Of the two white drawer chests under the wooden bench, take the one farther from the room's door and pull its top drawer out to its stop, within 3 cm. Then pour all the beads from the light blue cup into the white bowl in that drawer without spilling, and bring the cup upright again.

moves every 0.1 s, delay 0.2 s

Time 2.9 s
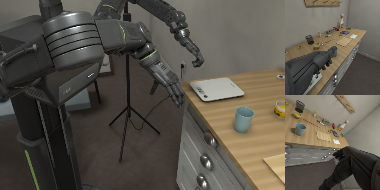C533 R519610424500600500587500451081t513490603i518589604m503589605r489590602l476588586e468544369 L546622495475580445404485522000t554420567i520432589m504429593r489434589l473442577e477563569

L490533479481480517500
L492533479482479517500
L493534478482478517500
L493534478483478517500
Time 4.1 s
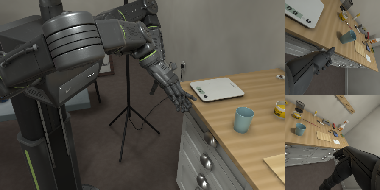C533 R519610424500600500587500451081t513490603i518589604m503589605r489590602l476588586e468544369 L542656472515516402431431478000t554420567i520432589m504429593r489434589l473442577e503584561

L505535487487471507500
L507534489487470506500
L509534492487470504500
L511533493486469502500
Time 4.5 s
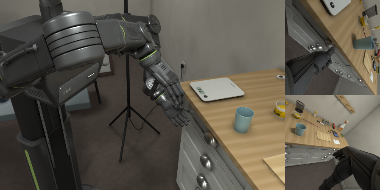C533 R519610424500600500587500451081t513490603i518589604m503589605r489590602l476588586e468544369 L545670467550503413451418469000t554420567i520432589m504429593r489434589l473442577e506609553

L513533496486470501500
L515531499485470499500
L517531503484471498500e490542467
L519530505484471496500e488539466
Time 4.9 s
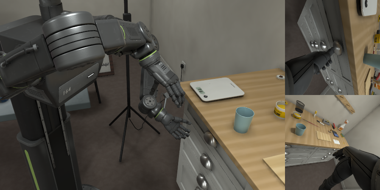C533 R519610424500600500587500451081t513490603i518589604m503589605r489590602l476588586e468544369 L549681466575493434464412468000t554420567i520432589m504429593r489434589l473442577e505623546

L521528508483472495500e482538467
L522527510483473495500e475538467
L520524513484476495500e476532469
L518520513487480495500
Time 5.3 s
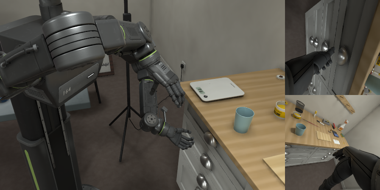C533 R519610424500600500587500451081t513490603i518589604m503589605r489590602l476588586e468544369 L557691468592480466471408475000t554420567i520432589m504429593r489434589l473442577e500638534

L514515511490485496500
L511509507493490497500
L507505504496494498500
hold
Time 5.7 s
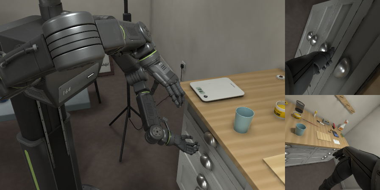C533 R519610424500600500587500451081t513490603i518589604m503589605r489590602l476588586e468544369 L563699474596471495470406483000t554420567i520432589m504429593r489434589l473442577e493647525

hold
hold
hold
hold
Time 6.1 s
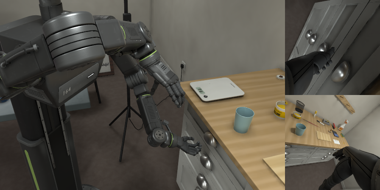C533 R519610424500600500587500451081t513490603i518589604m503589605r489590602l476588586e468544369 L565700475595469501470406485000t554420567i520432589m504429593r489434589l473442577e493648522

L499498499
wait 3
L502499501
L506498502
L513498503499500500500
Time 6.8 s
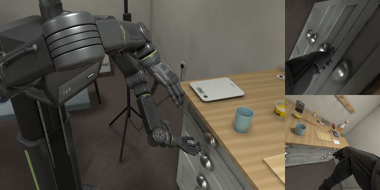C533 R519610424500600500587500451081t513490603i518589604m503589605r489590602l476588586e468544369 L565700475595469501470406485000t554420567i520432589m504429593r489434589l473442577e493648522

L517499504
L518499504
L516497504
L510494503
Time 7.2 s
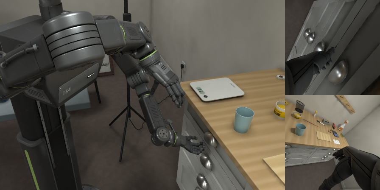C533 R519610424500600500587500451081t513490603i518589604m503589605r489590602l476588586e468544369 L570700476595469501470406486000t554420567i520432589m504429593r489434589l473442577e494648522

L506491502
L502489500
L500487500
L498487499500500499500
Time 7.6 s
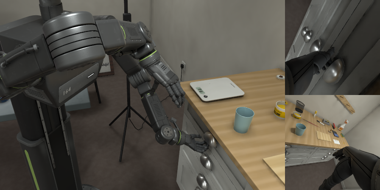C533 R519610424500600500587500451081t513490603i518589604m503589605r489590602l476588586e468544369 L574698477595469501470406486000t554420567i520432589m504429593r489434589l473442577e496647522

L497488499
L493491498e502497505
L489493497e500498504
L481496495r500502499e491503503
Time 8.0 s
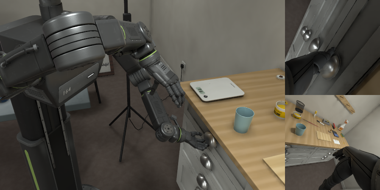C533 R519610424500600500587500451081t513490603i518589604m503589605r489590602l476588586e468544369 L574694477595469501470406486000t554420567i520432589m504429593r489433590l473442577e496645525

L472498492e480508502
L461499489r500507498e470513501
L451499486e462515500
L446499485500501502500i499501499r500510496e456516499
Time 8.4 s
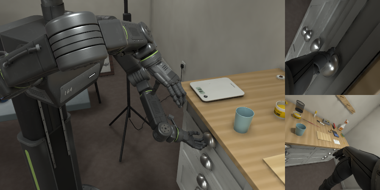C533 R520611424500600500587500451081t513490603i518589604m503589605r489590602l476588586e468544369 L568693475595468502468406485000t554420567i520432589m504429593r489427592l473442577e492647525

L449499486r500509496e454515496
L453500486r500509495e452513493
L454500487499500501500e450511491
R500500500 L453500487e449509489
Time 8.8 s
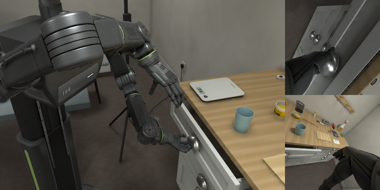C533 R519610424500600500587500451081t513490603i518589604m503589605r489590602l476588586e468544369 L551693470595469501470406485000t554420567i519433588m504429593r489435588l473442577e476652524

L451499487e447507488
L450499486i501500500e447504485
L450499486r500503499e453500487
L451499486r501502499
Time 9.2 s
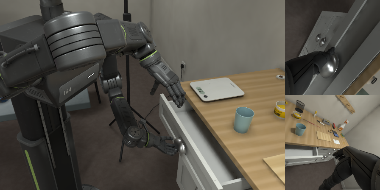C533 R519610424500600500587500451081t513490603i518589604m503589605r489590602l476588586e468544369 L538693467595470502471405486000t554420567i519433588m504429593r489436587l473442577e463655522

L452499486500500501500
L454500487r501502500
L456500488r500502500
L460500489
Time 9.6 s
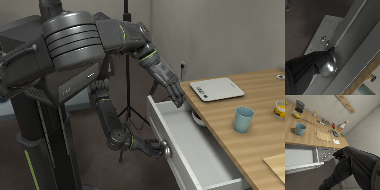C533 R519610424500600500587500451081t513490603i518589604m503589605r489590602l476588586e468544369 L522693462595470502471405485000t554420567i520433588m504429593r489436588l473442577e449655518

L466499491r500501499e479496493
L475499493e480496493
L483500495r500501499e483496494
hold
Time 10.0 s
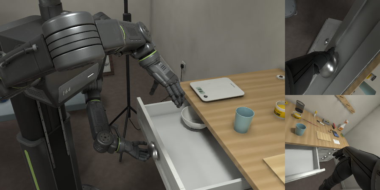C533 R519610424500600500587500451081t513490603i518589604m503589605r489590602l476588586e468544369 L509693459596471502471405485000t554420567i520433588m504429593r489435589l473442577e442653516

L495500499
hold
Lr500501499
hold
R498500500 Lr499500499
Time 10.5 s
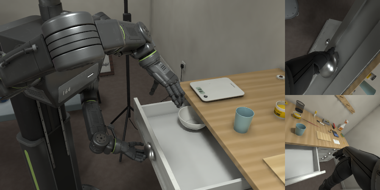C533 R519610424500600500587500451081t513490603i518589604m503589605r489590602l476588586e468544369 L507693458596471502471405485000t554420567i520433588m504429593r489435589l473442577e437652514

R499505499500498501500e498497501 L498501500
R499513498501494503500e498498499 L498504500r499500500
R500526495502489505500e501512490 L499509500500501501500
R500537491503485508500 L498513500
R501546488503482510500 L496515501
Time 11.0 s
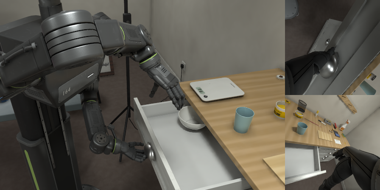C533 R519613424498600501589502455081t513490603i518589604m503589605r489590602l476588586e468543369 L506694458596470502471405485000t554420567i520433588m504429593r488435589l473442577e437653514

R502549487504481511500 L491514501r501500499
R501551488504480511500 L484510504r501500500
R501551489504480511500 L478505505
R501552490504479510500 L476497504500501500500
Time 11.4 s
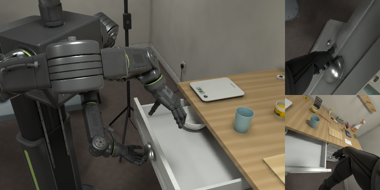C533 R519629420485599503596515475081t513490603i518589604m503589605r489590602l476588586e470553363 L505699458596471501472405486000t554420567i520433588m504429593r489435588l473442577e438653513

R501552490504479511500 L478490500500503499500e484491505
R501552491504479511500 L484479494501505497500e481490505
R501552492503479511500 L489469489501508495500e484490507
R501551495503481510500 L494458485502510493500e491492513
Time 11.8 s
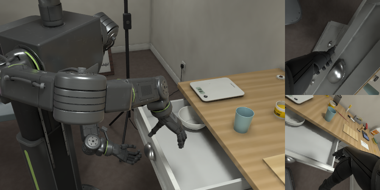C533 R520650415469595501595531504081t513490603i518589604m503589605r489590602l476588586e471569357 L497696459596471498471405486000t554420567i520433588m504429593r489435589l473442577e432650515

R501549497503483508500e506541504 L498451483502513492500e497493517
R501545499502488506500 L504444483503515490500
R500541499501492503500 L510439484503517488500
R498536500e501530504 L518436487504518485500
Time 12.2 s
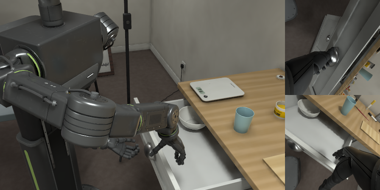C533 R520666414459591497588540523081t513490603i518589604m503589605r489590602l476588586e473579358 L495683453593465487463408488000t554420567i520433588m504429593r489435589l473442577e430648518

R497531500e497530501 L525437492505518483500
R494522499500500500500e495524498 L534440498506518482500
R491514497 L542445503507516482500
R485507497 L550451510509514482500
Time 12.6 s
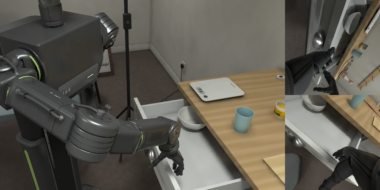C533 R519678413457590495586542528081t513490603i518589604m503589605r489590602l476588586e474591360 L502661449581452466447416493000t554420567i520433588m504429593r489435589l473442577e434647527

R480502495 L555457515510511482500
R472500493 L559464520512508483500
R463500490m500497501 L561471522514506484500
R454500487i500495502m500496501 L562477525516503485500e552483526
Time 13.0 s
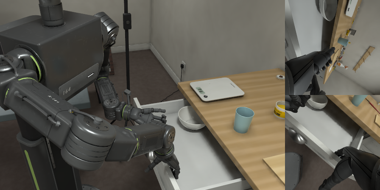C533 R515681412458591496587542528081t513490603i518593603m503593604r489592602l476588586e472594357 L519644451562441448430429495000t554420567i520433588m504429593r489435589l473442577e448645538

R449500486m500495501r500498501 L563482527517500487500e550481523
R447500486i500494502r500497501 L565487528519497489500e546480518
R447500486i500494502m500495501 L565491529522495490500e542480514
R448500486500501501500i500494502m501495501 L564495528525493491500e539480511
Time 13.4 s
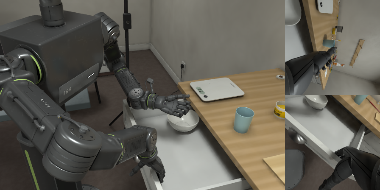C533 R501681408458591496587541528081t513490603i518592603m503592605r489591602l476588586e465593349 L541637460550443435418444486000t554420567i520433588m504429593r489435589l473442577e466639547

R451500487 L561498528526491493500e537480508
R455500488m500495501 L556501525527489495500e535481505
R460500489i500495502m500495501 L551504522528489496500
R467500491e474504485 L545507517529488498500
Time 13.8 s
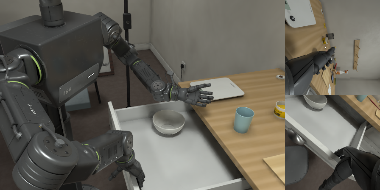C533 R484681404458591496587541527081t513490603i518590604m504590605r489590602l476588586e454593341 L564636469549458424414461466000t554420567i520433588m504429593r489435589l473442577e480632552

R474499493r500501500e475508488 L539508513529488499500
R481499495e480509492 L532509508529489501500
R486500497e487506495 L527509504528490502500
R491500498e493502497 L520508500526491503500
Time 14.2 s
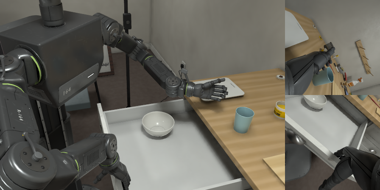C533 R472681400458591496587541527081t513489603i517588605m503588606r489590602l476588586e443595335 L581639474560487421420481443000t554420567i520433588m504429593r489435589l473442577e493625552

R494500499i501498501m500498501e497499498 L515507498522492503500
R496500499 L509505497517494502500
L505504498511496502500
Rm501498500 L501502499506498501500
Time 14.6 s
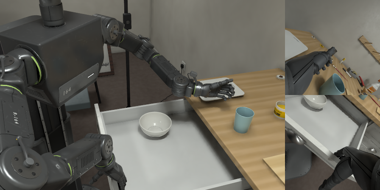C533 R471681400458591496587542527081t513489603i518588605m503589606r489590602l476588586e441596334 L588643474567510427427497432000t554420567i520433588m504429593r489435589l473442577e500624549

Ri500498501
hold
Ri500498501m500498500
Ri500498501m500498500
R498500500m500498500
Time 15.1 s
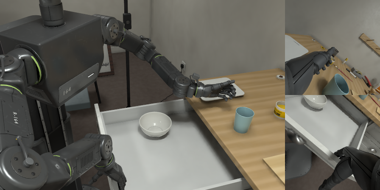C533 R470681400458591496587542527081t513489603i518589604m503590605r489590602l476588586e441596334 L589644474569514429428499431000t554420567i520433588m504429593r489435589l473442577e501624548

hold
L498498500
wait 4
Lt506508505i499498505m500499501r500499501
Lt510531521i499491514m500497504r500498503l500498502
Lt496558533i499479514m500488509r500489510l501491509
Lt464576533i499481510m499486510r500481512l502480512
Lt454563519i499491504m499486507r501482509l503476507
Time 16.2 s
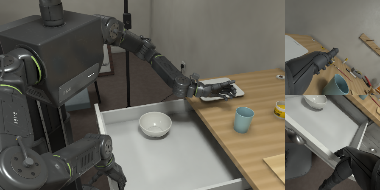C533 R470681400458591496587542527081t513489603i518589604m503590605r489590602l476588586e441596334 L589644474569514429428500431000t563435578i519426598m504427596r489433591l473441578e501624548

Lt463536506r500486504l503481501
Lt483519497i499501500m500496501
Lt493509498r500497500
Lt494505498l500498499
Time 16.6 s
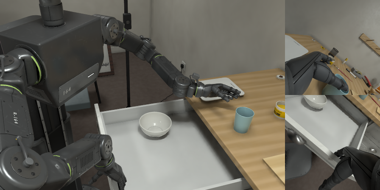C533 R470681400458591496587542527081t513489603i518589604m503590605r489590602l476588586e441596334 L589644474569514429428500431081t519506605i518413605m503411605r489410602l476414587e501624548

Rm500497501 Li500497499
hold
hold
hold
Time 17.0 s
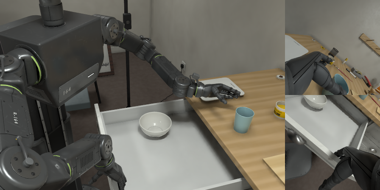C533 R470681400458591496587542527081t513489603i518589604m503590605r489590602l476588586e441596334 L589644474569514429428500431081t513510603i517413605m503410605r489410602l476412586e501624548

hold
hold
hold
hold
hold
Ri500497501
hold
hold
Ri501497501
hold
hold
hold
Ri500497501
Rm500497500
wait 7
Rm500497501
Ri500496501
hold
Ri500495501
hold
Ri500494502
Ri500493502
Ri500492502
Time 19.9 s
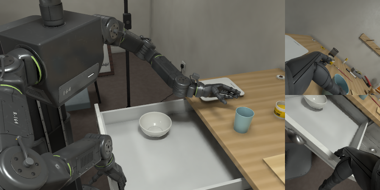C533 R470681400458591496587542527081t513489603i518588604m503590605r489590602l476588586e441596334 L589644474569514429428499431081t513510603i517412605m503410605r489410602l476412586e501624548

Ri500491502
Ri500491502
Ri500490502m501498500
Ri500489502
Ri500488503
hold
hold
Rm500499500
hold
hold
hold
Rm500500501
Ri499489502
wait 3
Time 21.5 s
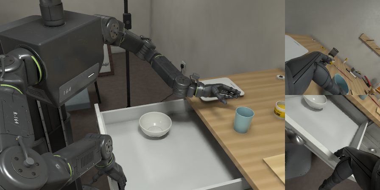C533 R471681400458591496587542527081t513489603i517587605m504590605r489590602l476588586e441596334 L589644474569514429428499431081t513510603i517412605m503410605r489410602l476412586e501624548

hold
Rm500500499
hold
hold
hold
hold
Ri500488502
hold
hold
Ri500489503
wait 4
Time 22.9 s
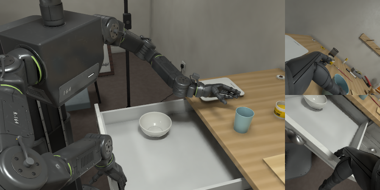C533 R470681400458591496587542527081t513489603i517587605m504590605r489590602l476588586e441596334 L589644474569514429428499431081t513510603i517412605m503410605r489410602l476412586e501624548

hold
hold
hold
Ri501488502
hold
hold
hold
hold
hold
Ri499489502
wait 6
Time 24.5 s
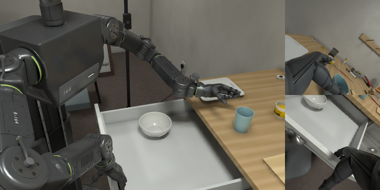C533 R471681400458591496587542527081t513489603i518587605m504590605r489590602l476588586e441596334 L589644474569514429428499431081t513510603i517412605m503410605r489410602l476412586e501624548

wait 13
Ri500488503
hold
hold
hold
hold
hold
hold
hold
hold
hold
hold
hold
hold
L500501497
L502504494
L507510489
R496500499 L511515484
L514519480500500499500
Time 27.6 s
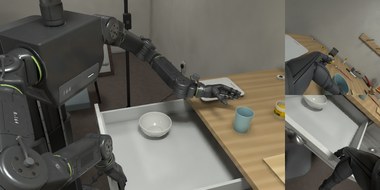C533 R471681400458591496587542527081t513489603i518587605m504590605r489590602l476588586e441596334 L590645473569514429428500431081t513510603i517412605m503410605r489410602l476412586e501626546

L515520478
R496500499 L514520480
R495500499 L512518482
L509514486
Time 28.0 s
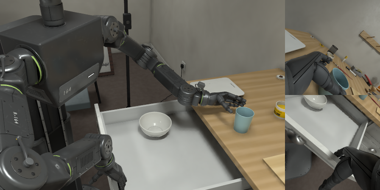C533 R470681400458591496587542527081t513489603i518587605m504590605r489590602l476588586e441596334 L596652466569514429428500431081t513510603i517412605m503410605r489410602l476412586e503634536

L507510489
Ri500487503m500499501 L504507493
L502504495
hold
